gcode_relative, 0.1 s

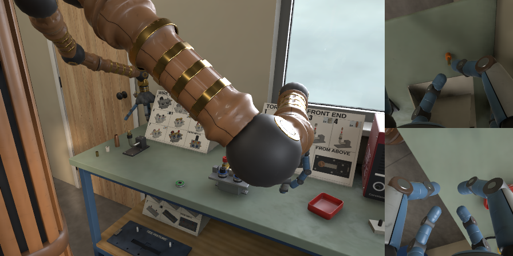R 580 -388 141, 0 1 -100, 66 -75 -1, 50, tips 0 -35 179, 35 0 179, 0 35 179, -35 0 179. L 661 640 73, 7 -6 -100, 58 81 -1, 20, tips 0 20 179, 145 0 158, 0 -19 178, -146 0 158. Base. Camera -91 -793 606, 57 74 -35, 79 -61 -1

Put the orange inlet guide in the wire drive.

T1 G91 G1 X-2.9 Y-27.3 Z-2.8 A0.0 B0.0 C0.0 S49.8
T2 G91 G1 X-0.1 Y-0.3 Z0.3
